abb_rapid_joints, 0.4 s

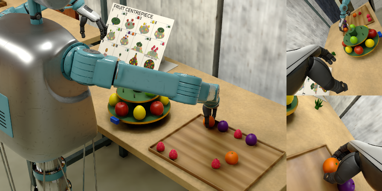R joints 73 49 -101 70 84 -23 2, 569 -330 889, 0 0 -100, 93 37 0, 42, tips 15 18 124, 21 75 125, 4 74 125. L joints 62 57 -42 108 90 -78 -16, 459 237 1142, 0 0 -100, -53 85 -1, 70, tips 15 -4 125, 21 -89 125, 4 -90 126. Torso joints 405. Base. Camera -697 -1176 1897, 62 60 -51, 69 -73 -2
T_ROB_R: MoveAbsJ [73.2,49.3,-101.5,69.8,84.3,-23.5,2.4], vmax, fine, tool0;
T_ROB_R: g_MoveTo 41.8;
T_ROB_R: Set_thumb [15.2,17.5,124.4];
T_ROB_R: Set_index [21.1,74.7,125.4];
T_ROB_R: Set_middle [4.0,73.8,125.1];
T_ROB_L: MoveAbsJ [61.8,57.2,-42.1,108.1,89.7,-78.0,-15.5], vmax, fine, tool0;
T_ROB_L: g_MoveTo 70.5;
T_ROB_L: Set_thumb [14.9,-3.7,124.5];
T_ROB_L: Set_index [21.1,-88.8,125.3];
T_ROB_L: Set_middle [4.2,-89.6,125.7];
Set_torso [404.7];
Set_base [0.0,0.0,0.0];

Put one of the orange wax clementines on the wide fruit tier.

T_ROB_R: MoveAbsJ [75.1,50.8,-101.2,72.7,82.7,-25.4,4.5], vmax, fine, tool0;
T_ROB_R: g_MoveTo 25.9;
T_ROB_R: Set_thumb [17.0,38.2,120.2];
T_ROB_R: Set_index [20.3,59.6,122.4];
T_ROB_R: Set_middle [3.9,65.7,123.1];
T_ROB_L: g_MoveTo 70.3;
T_ROB_L: Set_thumb [15.0,-4.0,124.5];
T_ROB_L: Set_index [21.1,-88.4,125.3];
T_ROB_L: Set_middle [4.3,-89.2,125.6];
Set_base [0.0,0.1,0.0];
